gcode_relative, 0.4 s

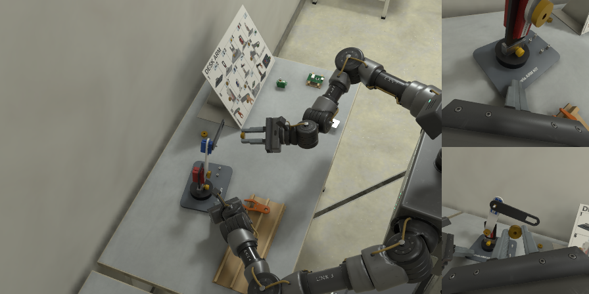R 656 -54 224, 94 30 -17, 34 -87 37, 26. L 685 122 25, 58 -46 -67, -62 -78 0, 0. Base. Camera 178 1030 1657, 29 -55 -78, -90 -43 -3

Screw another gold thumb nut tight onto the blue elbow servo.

T1 G91 G1 X13.5 Y72.5 Z11.8 A7.6 B-6.6 C-5.8 S0.0
T2 G91 G1 X0.0 Y0.0 Z0.0 A0.0 B0.0 C0.0 S0.9
